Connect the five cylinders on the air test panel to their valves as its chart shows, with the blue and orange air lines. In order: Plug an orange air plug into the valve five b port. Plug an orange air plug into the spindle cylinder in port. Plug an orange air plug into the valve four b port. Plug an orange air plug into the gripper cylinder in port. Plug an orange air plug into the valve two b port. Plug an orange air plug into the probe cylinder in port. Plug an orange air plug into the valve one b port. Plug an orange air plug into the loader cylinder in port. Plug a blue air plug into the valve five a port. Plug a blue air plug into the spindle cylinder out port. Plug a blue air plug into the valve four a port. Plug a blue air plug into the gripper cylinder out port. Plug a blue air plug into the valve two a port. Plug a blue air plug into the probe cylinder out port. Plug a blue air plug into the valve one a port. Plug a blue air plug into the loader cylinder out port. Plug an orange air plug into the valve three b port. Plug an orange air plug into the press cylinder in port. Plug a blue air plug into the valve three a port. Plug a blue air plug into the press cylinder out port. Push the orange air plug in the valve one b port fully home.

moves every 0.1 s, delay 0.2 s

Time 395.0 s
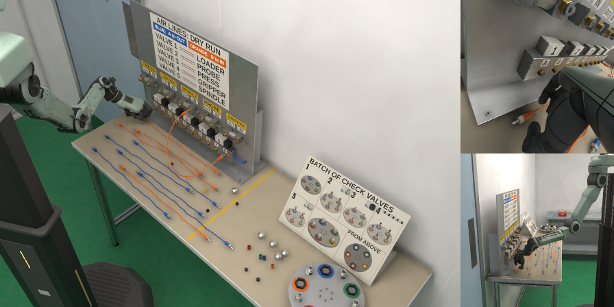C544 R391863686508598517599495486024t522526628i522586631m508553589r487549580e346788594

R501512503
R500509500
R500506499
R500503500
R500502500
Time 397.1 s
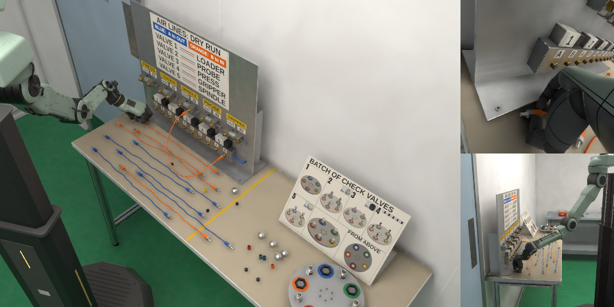C544 R391869688507598517599495486005t523538627i525570629m508553586r487549577e347783600

R502489498t500506499i501495499m500500498
R503488496t500506498i501494498m500500498r500501498
R503487497t500507498i501493498m500500496r500501497
R502488498t500507498i501492497
R501493498m500500496r500501497
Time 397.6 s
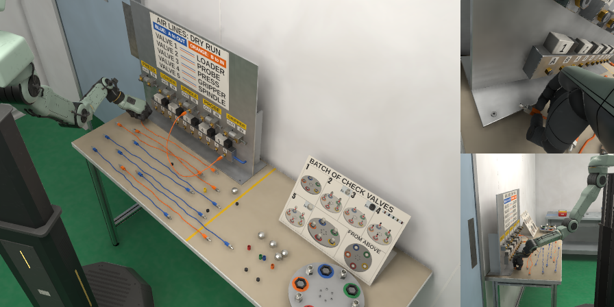C544 R392864687507598517599495486000t523541627i525568630m508553582r487550573e347786596

Rt501508497i502491496m500500497r500501497
Rm500501497r500501497
Ri502491495
hold
hold
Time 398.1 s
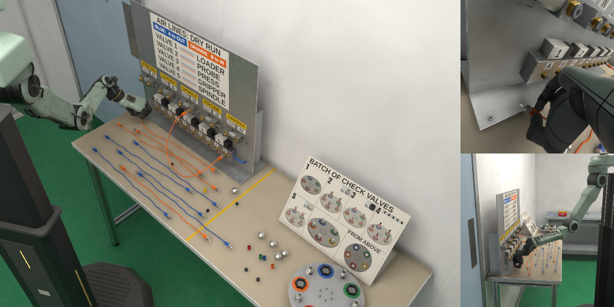C544 R392862687507598517599495486000t523541628i525567631m508554577r487551568e347787594

R500500501
R500500502
hold
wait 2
R497508502501500500500
R495517503
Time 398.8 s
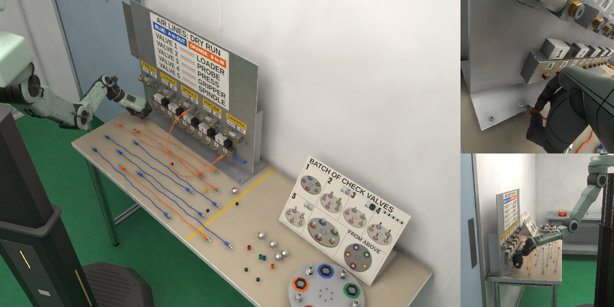C544 R392862687507598516599495486000t523541628i525567631m508554577r487552568e347787595

R496517503
R499512501t500507497i501492495m500500499r500500499
R500506500t500502499i500497498r500500499
Rt500499500i500501500m500500501r500500501
Rm500500501r500500501
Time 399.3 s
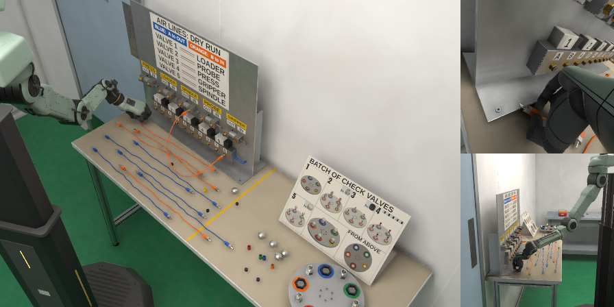C544 R391869689507598517599495486000t523541628i525567631m508554576r487552568e347784599

Rt500499500i500501500
Rt500499500i500502500
Rt500496500i500504500
Rt500495500i500505500
Rt500497500m500499502r500499501
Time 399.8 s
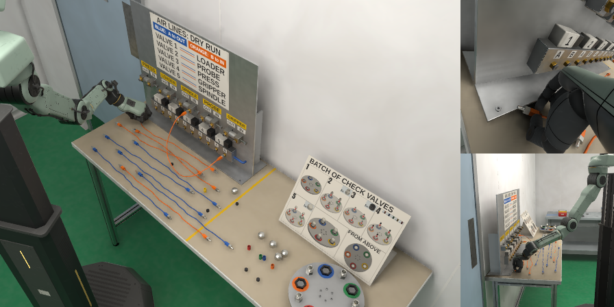C544 R391869689507598517599495486003t523540628i525569631m508554577r487552568e347784599

Ri499503500m500499506r500498505
R500500501t500502501m500500507r500499506
R500500504m500500507r500499507
R500500507m500500506r500499506
R500501506m500499505r500499505
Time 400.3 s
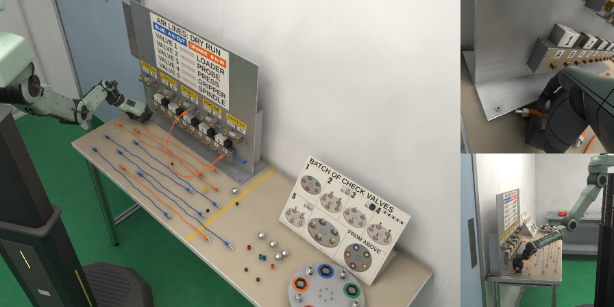C544 R391869689507598517599495486008t523537629i524575631m508553583r487550574e347783600

Rr500499503
hold
hold
Rt499503500i500496500
Rt500505500i501495500
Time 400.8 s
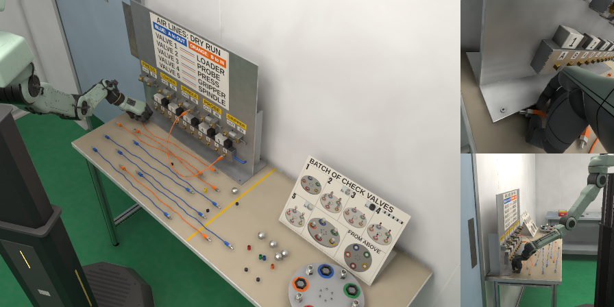C544 R391869691507598517599495486006t523538629i524575631m508552589r487548580e347781602

Ri501495500
Rt500499499i500499499
Rt500502498i500497498m500500499r500500499
Rm500500498r500500498
Rt501504498i501496499m500500497r500501497
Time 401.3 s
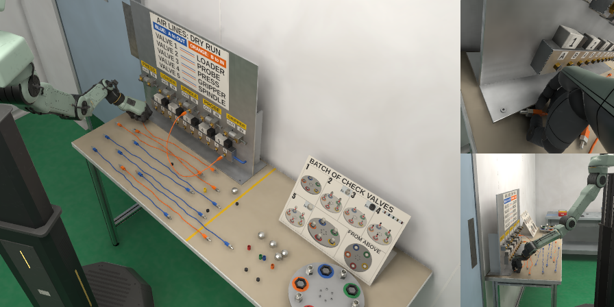C544 R391869691507598517599495486003t522539629i524571630m508552589r487548579e347781602

Rm500500497r500500497
R500498500t501505498m500500497r500500497
R500495500t501506498i500495498m500500496r500500497
R501491499t501506498m500500496r500500497
R503489497i501494497m500500496r500501497
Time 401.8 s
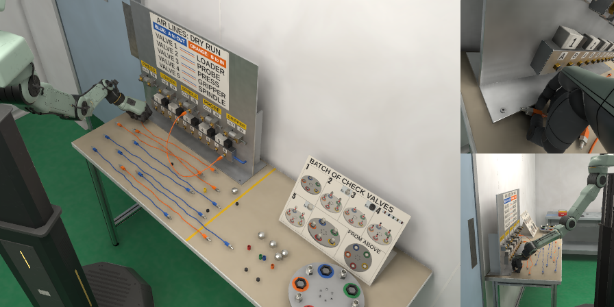C544 R391868691507598517599495486000t522542628i525569630m508552584r487549575e347781602

R503488496t500506498i501493497r500501497
R503487498m500501497r500501497
R502490498t501507497i502492496r500501497
Rt501508497i502491495m500501498
Rt501509497i502490495m500501498r500501498
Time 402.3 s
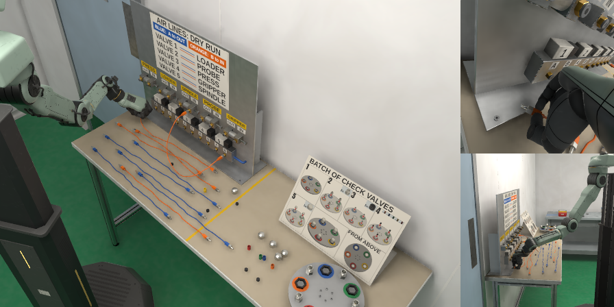C544 R392862689507598518599495486000t523542628i524569631m508553579r487550570e347785597

Rt500509496
Rm500500498
R498494499
R494485498500499499500
R490475498499497496500
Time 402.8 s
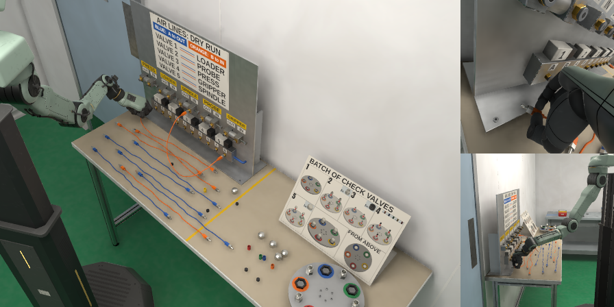C544 R392861689507598517599495486000t523543628i525569631m508554576r487551568e347786596

R487467497499496494500t500509496i502489493r499501499
R483460496499495492500t501511495i503487492
R481453496499494491500t501513494i503485491
R481449498499493490500t501514493i503484490
R483447500499493490500r500500501
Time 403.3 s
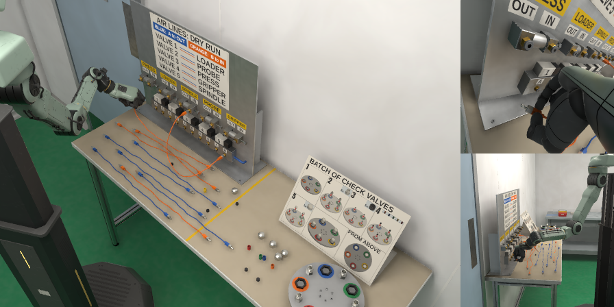C544 R385841687517597517598483495000t523543628i527568631m508554576r486552567e341792589

R485447502500494490500t502515493i502484490m500500501
R486446504500494490500t502516492i504483489r501499501
R488446507500493489500
R490446509501493489500t502517491i504482488
R492446510502493490500
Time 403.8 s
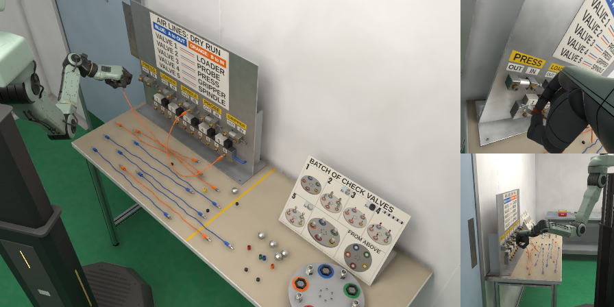C544 R377811689533592521593465508000t523543629i524568631m508554577r486551568e336792587

R493446512502493490500
R494446514502493490500t502518490i504481487m500500499r500501499
R495446514503494490500
R496447514503494490500
R496447514503493490500
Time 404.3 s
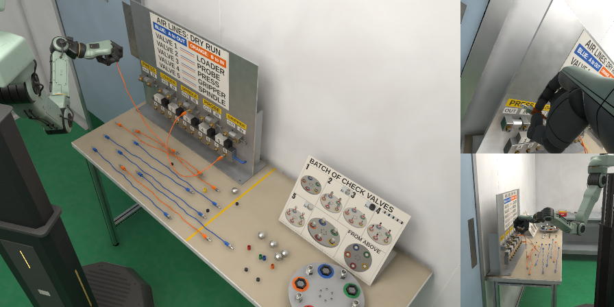C544 R374781695546584529583448517000t523543629i525568631m508554576r487552568e332788593

R496447514504493490500
R495447514505493490500
R496451513504493491500
R497456511504494492500
R497463509504495494500
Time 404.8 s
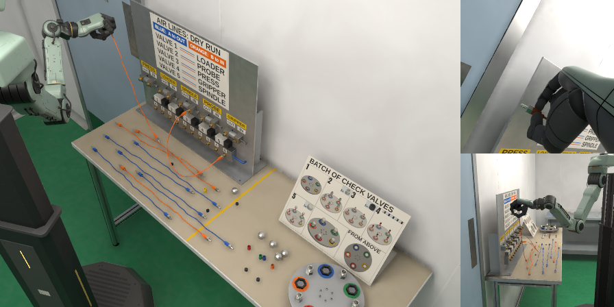C544 R372752704556572541570432524000t523543629i525568631m508554576r487552567e330782600

R497470508503496495500
R499479506503497496500
R500491502
hold
hold
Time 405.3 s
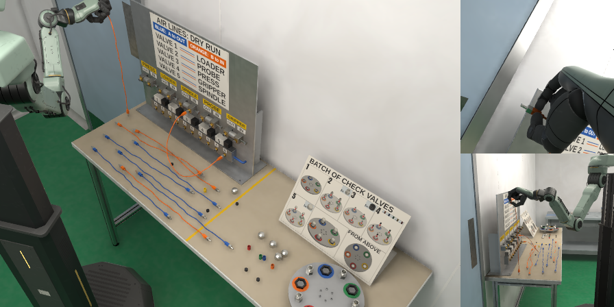C544 R371737708559565548563426524000t523543629i525568631m508554576r487552567e330779604

hold
hold
hold
R508501491499502501500
R518501481498505503500
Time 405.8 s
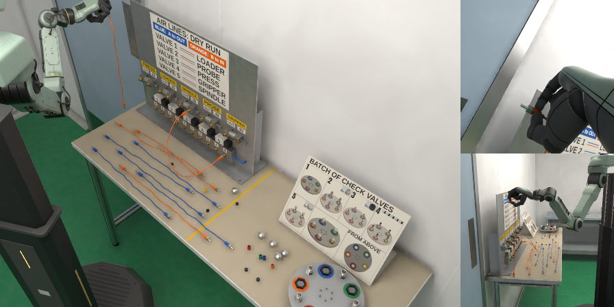C544 R371738708559565548563426524000t523543629i525568631m508554576r487552567e330779604

R525501474498507504500
R529502470497508505500
R532505466497509506500
R534508463497510506500
R534512462497510507500
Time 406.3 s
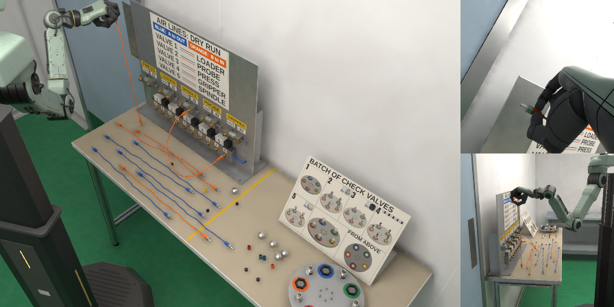C544 R385739693558572538571432518000t523543629i525568631m508554576r487552567e335782602

R533516461497510507500t502517491
R531521461498511507500
R529525462498511507500
R526528463498511507500
R524530464498511507500
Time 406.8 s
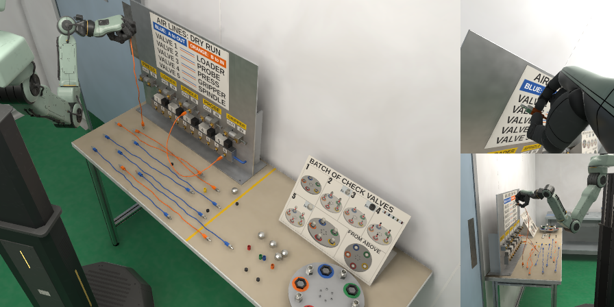C544 R402750671554580525582443506000t523543629i525568631m508554576r487552567e343787595

R524532464498510507500
R524533465499510507500
R523533465499511507500
R523533464499511507500
R523533464500510507500
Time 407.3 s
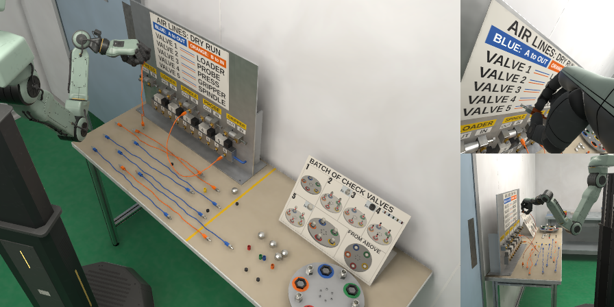C544 R415768651546588514589455491000t523543629i525568631m508554576r487552567e349794583

R523533464500510507500
R524534465501510507500
R525534466501511507500i504480486
R526534467501511507500
R527534469501510507500
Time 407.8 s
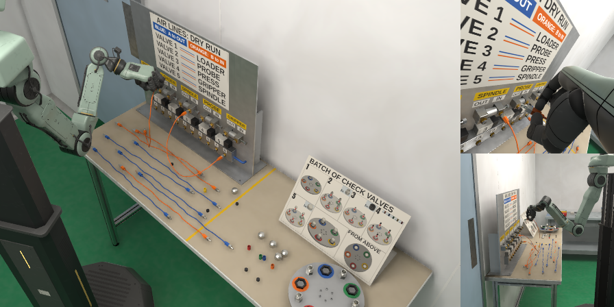C544 R428787631536593507590467473000t523543629i525568631m508554576r487552567e354800570

R528535470502510506500
R529535471502510506500
R529537472502510506500
R529537475503510506500
R529540478504510506500
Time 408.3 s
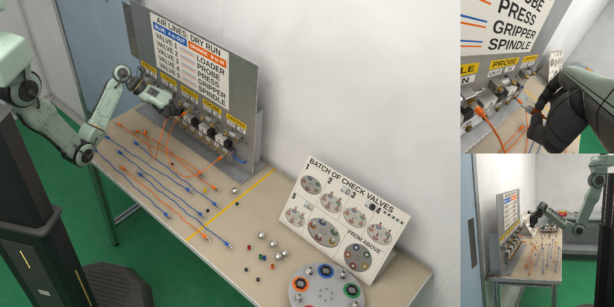C544 R444807614524597505587481454000t523543629i525568631m508554576r487552567e358802561

R526543481504510506500
R521547487503510505500
R516549495504510505500
R515549506504510505500
R517547514504510504500
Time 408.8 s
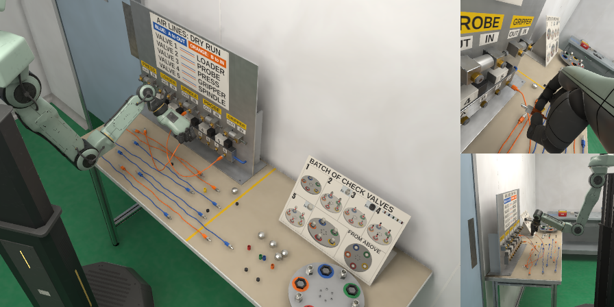C544 R456833605513599509578495437000t523543629i525568631m508554576r487552567e363802558

R518538518504508503500
R517528519504506503500
R514519516503504502500
R510513512502503501500
R504506507
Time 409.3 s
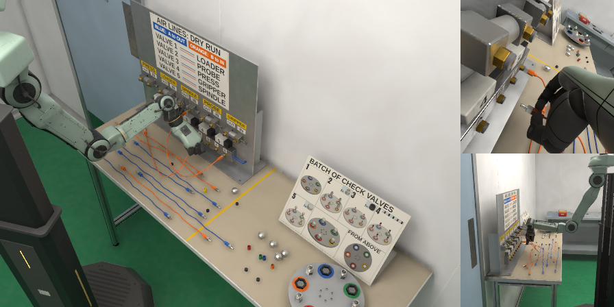C544 R465852614508599513568505427000t523543629i525568631m508554576r487552567e374796567

R501501503
hold
hold
hold
hold
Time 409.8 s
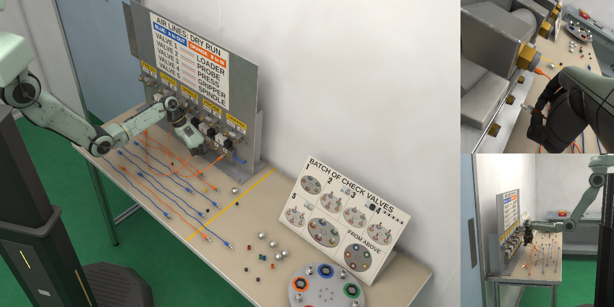C544 R466854615508599514567505426000t523543629i525568631m508554576r487552567e375794568

hold
hold
R501499501500499500500
R503498503500497500500
R504498504500496500500
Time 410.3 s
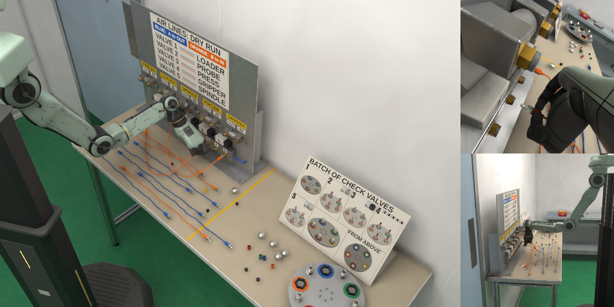C544 R466854616508599514567505426000t523543629i525568631m508554576r487552567e375794568

R504498504499497500500t501517492i504480485
R504498504499498500500
R504499504
R504499503501500500500
R503500503502500499500
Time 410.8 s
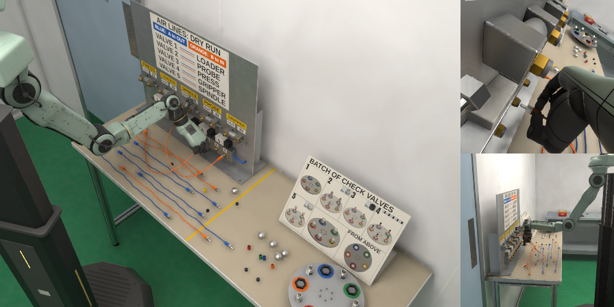C544 R469853618507599514571505430000t523543629i525568631m508554576r487552567e377793570

R502500503
hold
hold
R501499502500500499500
R503499503501500498500
